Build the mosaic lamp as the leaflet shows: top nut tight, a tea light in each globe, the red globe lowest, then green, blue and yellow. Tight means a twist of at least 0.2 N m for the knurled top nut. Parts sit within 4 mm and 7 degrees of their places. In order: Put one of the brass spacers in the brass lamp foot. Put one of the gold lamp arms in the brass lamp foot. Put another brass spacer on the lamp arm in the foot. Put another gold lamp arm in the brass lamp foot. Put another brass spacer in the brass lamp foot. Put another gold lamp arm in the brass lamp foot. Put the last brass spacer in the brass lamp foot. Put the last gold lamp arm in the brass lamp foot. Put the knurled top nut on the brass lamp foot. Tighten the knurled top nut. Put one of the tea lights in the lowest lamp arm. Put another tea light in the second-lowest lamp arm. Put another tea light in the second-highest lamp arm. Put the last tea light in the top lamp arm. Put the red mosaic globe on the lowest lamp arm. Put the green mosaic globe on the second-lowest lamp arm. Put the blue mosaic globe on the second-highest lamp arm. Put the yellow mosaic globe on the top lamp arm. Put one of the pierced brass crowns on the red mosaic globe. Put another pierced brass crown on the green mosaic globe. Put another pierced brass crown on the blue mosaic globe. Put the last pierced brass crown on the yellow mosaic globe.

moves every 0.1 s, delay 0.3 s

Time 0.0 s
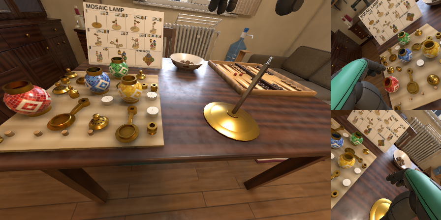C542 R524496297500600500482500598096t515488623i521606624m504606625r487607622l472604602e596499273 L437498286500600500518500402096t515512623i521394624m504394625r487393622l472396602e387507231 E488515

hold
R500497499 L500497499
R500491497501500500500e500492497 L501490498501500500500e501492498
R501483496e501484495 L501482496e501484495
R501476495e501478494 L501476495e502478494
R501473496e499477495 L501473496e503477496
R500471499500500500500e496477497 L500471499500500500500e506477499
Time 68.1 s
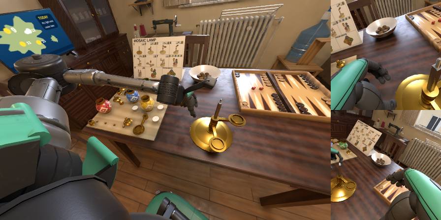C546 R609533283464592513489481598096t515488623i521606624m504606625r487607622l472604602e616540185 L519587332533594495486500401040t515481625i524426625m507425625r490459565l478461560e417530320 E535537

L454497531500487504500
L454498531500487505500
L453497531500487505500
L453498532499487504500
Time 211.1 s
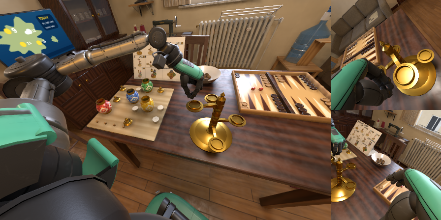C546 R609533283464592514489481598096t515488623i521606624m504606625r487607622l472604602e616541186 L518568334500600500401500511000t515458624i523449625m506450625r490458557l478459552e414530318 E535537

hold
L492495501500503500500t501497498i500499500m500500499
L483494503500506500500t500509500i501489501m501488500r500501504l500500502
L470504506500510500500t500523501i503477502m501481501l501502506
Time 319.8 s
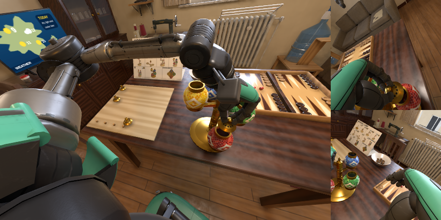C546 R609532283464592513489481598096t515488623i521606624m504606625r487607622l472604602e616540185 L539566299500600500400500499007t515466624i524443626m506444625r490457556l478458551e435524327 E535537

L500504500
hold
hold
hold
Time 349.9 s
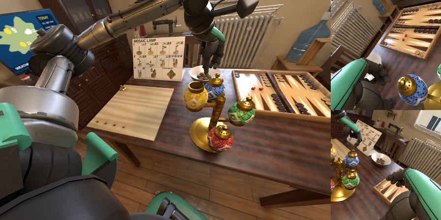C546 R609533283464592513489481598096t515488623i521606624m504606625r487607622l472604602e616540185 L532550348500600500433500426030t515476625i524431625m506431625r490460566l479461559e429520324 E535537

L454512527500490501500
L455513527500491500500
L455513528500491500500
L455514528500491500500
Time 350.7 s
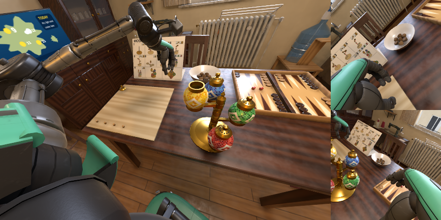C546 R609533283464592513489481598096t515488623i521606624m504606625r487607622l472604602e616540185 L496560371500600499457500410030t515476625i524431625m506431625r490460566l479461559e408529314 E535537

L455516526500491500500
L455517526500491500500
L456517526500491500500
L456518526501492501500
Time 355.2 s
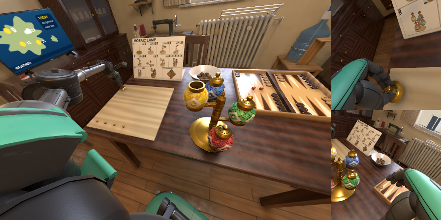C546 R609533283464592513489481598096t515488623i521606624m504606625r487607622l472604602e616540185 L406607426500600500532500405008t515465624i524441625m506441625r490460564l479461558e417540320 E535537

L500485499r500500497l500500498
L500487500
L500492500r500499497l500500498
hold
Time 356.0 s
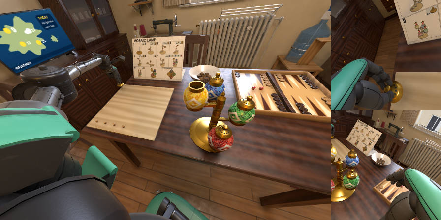C546 R609533283464592513489481598096t515488623i521606624m504606625r487607622l472604602e616540185 L406598425500600500532500405008t515464624i524441625m506441625r490459557l479460552e414537319 E535537

L512482489500503500500r500498499l500499499
L521475479500506500500
L529472472500509500500
L535472468500510500500
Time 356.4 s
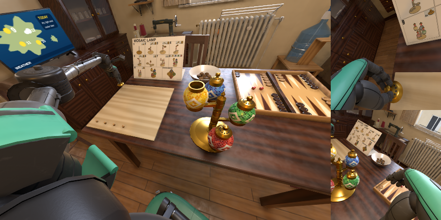C546 R609533283464592513489481598096t515488623i521606624m504606625r487607622l472604602e616540185 L408596424500600500531500405008t515464624i524442625m506441625r490459557l478459551e413536317 E535537

L537473466499511500500
L538474465499511500500
L538475465499512499500
L538476465499512499500
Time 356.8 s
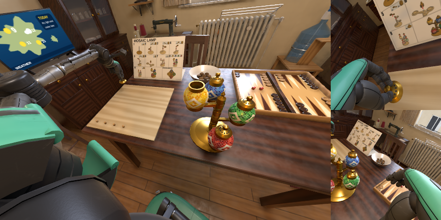C546 R609533283464592513489481598096t515488623i521606624m504606625r487607622l472604602e616540185 L420585413500600501519501402008t515464624i524442625m506441625r490457556l478458551e401534308 E535537

L539476465499512499500
L540476465499511500500
L540476465498511500500e496502496
L539477465498512500500e498502498
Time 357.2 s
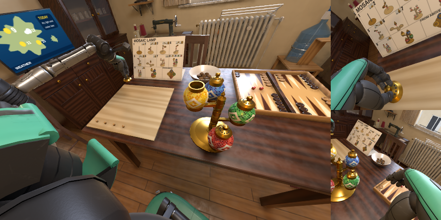C546 R609533283464592513489481598096t515488623i521606624m504606625r487607622l472604602e616540185 L436574398500600501502501400008t515464624i524442625m506441625r490457556l478458551e394534300 E535537

L539478465499512500500e499501500
L539478465499512499500e501498502
L540478464499512499500e503497506
L541478464499512500500
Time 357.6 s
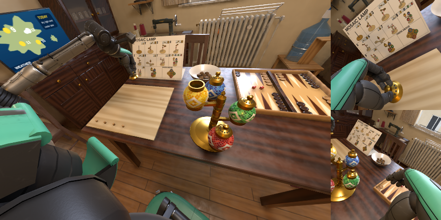C546 R609532282464592513489482598096t515488623i521606624m504606625r487607622l472604602e616540185 L452563383499600501486501401008t515464624i524442625m506441625r490457556l478458551e392534297 E535537

L541479464499512500500
L541479465499512500500
L540479464498512500500
L540480464499512500500
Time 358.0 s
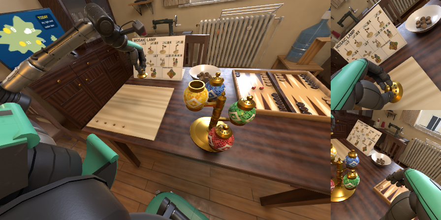C546 R609532283464592513489481598096t515488623i521606624m504606625r487607622l472604602e616540185 L469555368500600501470501405007t515464624i524442625m506441625r490457556l478458551e393533299 E535537

L540480464499512499500e517487516
L540480464499512499500e519485517
L539480464499512500500e521482517
L539483463499512500500e523482517
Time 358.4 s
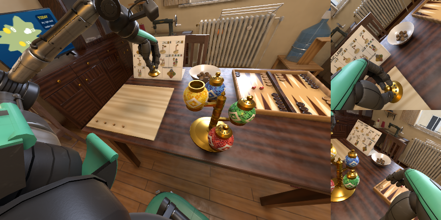C546 R609532283464592513489481598096t515488623i521606624m504606625r487607622l472604602e616540185 L486546352500600501454501411007t515464624i524442625m506442625r490457556l478458551e398530305 E535537

L540483464500511500500
L540485464500511500500
L538487465500511499500
L531495470499510499500
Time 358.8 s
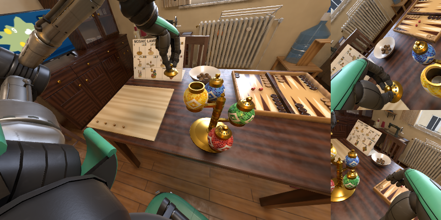C546 R609533283464592513489481598096t515488623i521606624m504606625r487607622l472604602e616540185 L503539337500600500439500421007t515464624i524442625m506442625r490457556l478458551e407524313 E535537

L522503478499507500500
L512508488
L504510496500501499500
L500509500
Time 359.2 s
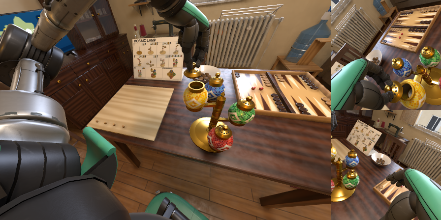C546 R609533283464592513489481598096t515488623i521606624m504606625r487607622l472604602e616540185 L517535324500600500428500431007t515464624i524442625m506442625r490457556l478458551e419517319 E535537

L499507500e495501498
L500504500
hold
hold
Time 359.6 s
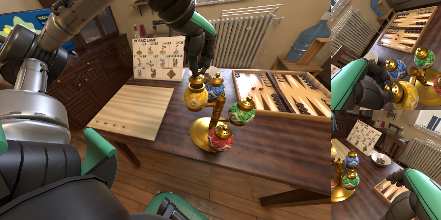C546 R609533283464592513489481598096t515488623i521606624m504606625r487607622l472604602e616540185 L519539322500600500427500432007t515464624i524442625m506442625r490457556l478458551e421517320 E535537

hold
L499502500
L500505500
L500506500
L500506500500500501500
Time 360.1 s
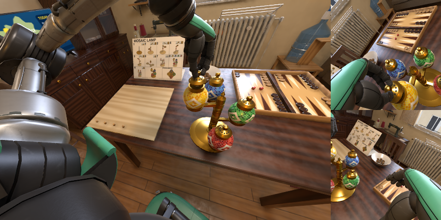C546 R609533283464592513489481598096t515488623i521606624m504606625r487607622l472604602e616540185 L519540322500600500427500432007t515464624i524442625m506442625r490457556l478458551e420517320 E535537

L500506499
L500506499
L500504499
hold
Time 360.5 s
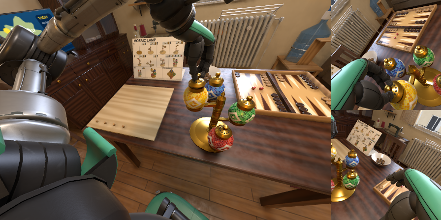C546 R609533283464592513489481598096t515488623i521606624m504606625r487607622l472604602e616540185 L519542322500600500427500432007t515464624i524442625m506442625r490457556l478458551e420518320 E535537

hold
hold
hold
hold
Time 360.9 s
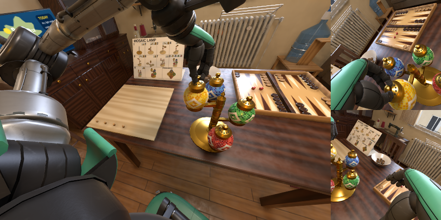C546 R609533283464592513489481598096t515488623i521606624m504606625r487607622l472604602e616540185 L519543321500600500427500432007t515464624i524442625m506442625r490457556l478458551e420518320 E535537

hold
hold
hold
hold
hold
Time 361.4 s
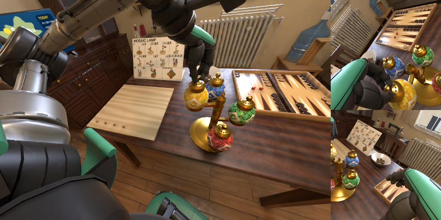C546 R609533283464592513489481598096t515488623i521606624m504606625r487607622l472604602e616540185 L519543321500600500427500432007t515464624i524442625m506442625r490457556l478458551e420518320 E535537

hold
hold
hold
Lt501495498i499503499m500502499
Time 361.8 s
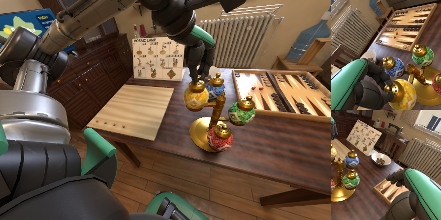C546 R609533283464592513489481598096t515488623i521606624m504606625r487607622l472604602e616540185 L519543321500600500427500432007t515464624i524442625m506442625r490457556l478458551e420518320 E535537

Lt501500500i500501500m500501500
Lt500501500i500499500m500499500
Lt500501500i500498500m500498500
Lt500502500i500497500m500497500
Lt500503500i500497500m500497500
Lt500509500i500491500m500492500r500502504l500501503
Lt500513500i500487500m500487500r500501503
Lr500502507l501502505
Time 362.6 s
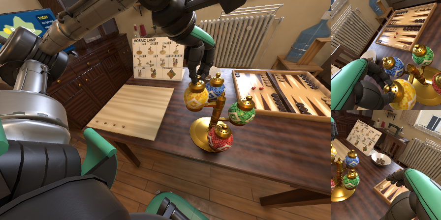C546 R609533283464592513489481598096t515488623i521606624m504606625r487607622l472604602e616540185 L519544321499600500427499432012t515467624i524440625m506439625r490457556l478458551e420518320 E535537

Lm501494500l500501503
Lr500500504l500500503
Lr500500502l500500503
L500497500r500500502l501500502
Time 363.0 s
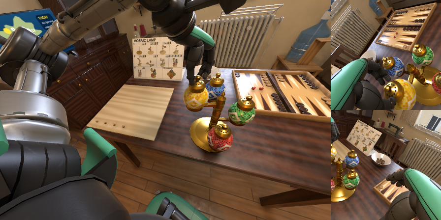C546 R609533283464592513489481598096t515488623i521606624m504606625r487607622l472604602e616540185 L519544321499600500427499432036t515479624i524427625m506427625r490459560l478460554e420518320 E535537

L500491500
L497485500l501500501
L492482501
L481483502
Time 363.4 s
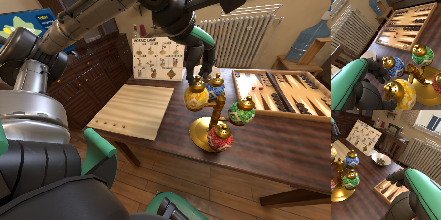C546 R609533283464592513489481598096t515488623i521606624m504606625r487607622l472604602e616540185 L519543321499600500427499432040t515481624i524426625m507425625r490459565l478460558e420518320 E535537

L468486505
L457492506
L451498507
L449501507
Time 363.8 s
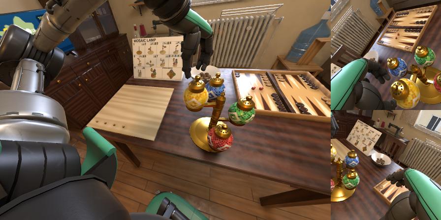C546 R609533283464592513489481598096t515488623i521606624m504606625r487607622l472604602e616540185 L515537322499600500427500432040t515481624i524426625m507425625r490459566l479460559e418517318 E535537

L449503507
L452505506
L455505506
L462504505e480519472
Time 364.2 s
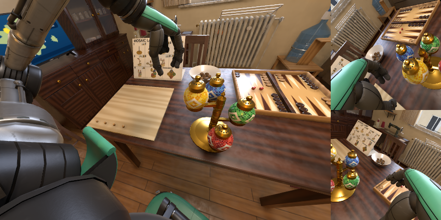C546 R609533283464592513489481598096t515488623i521606624m504606625r487607622l472604602e616540185 L493535325500600500427500432040t515481624i524426625m507425625r490459566l479460559e398528304 E535537

L471503504e487515480
L483502503e493509489
L493500502e497503496
Le500501499
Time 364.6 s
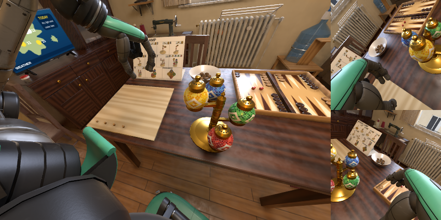C546 R609533283464592513489481598096t515488623i521606624m504606625r487607622l472604602e616540185 L477537327500600500427500432040t515481624i524426625m507425625r490459566l479460559e390535294 E535537

hold
hold
hold
hold
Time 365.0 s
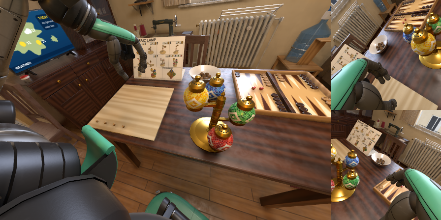C546 R609533283464592513489481598096t515488623i521606624m504606625r487607622l472604602e616540185 L472537328500600500427500432040t515481624i524426625m507425625r490459566l479460559e388537291 E535537

hold
hold
hold
hold
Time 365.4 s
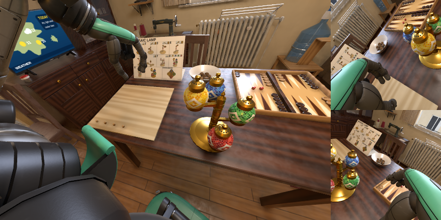C546 R609532283464592513489481598096t515488623i521606624m504606625r487607622l472604602e616540185 L472537328499600500427500432040t515481624i524426625m507425625r490459566l479460559e388537291 E535537

hold
hold
hold
hold
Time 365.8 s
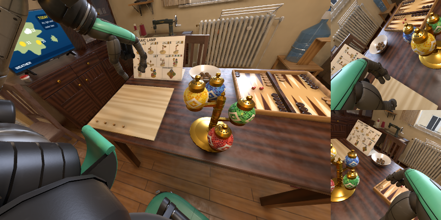C546 R609532283464592513489481598096t515488623i521606624m504606625r487607622l472604602e616540185 L472537328499600500427500432040t515481624i524426625m507425625r490459566l479460559e388537291 E535537

done
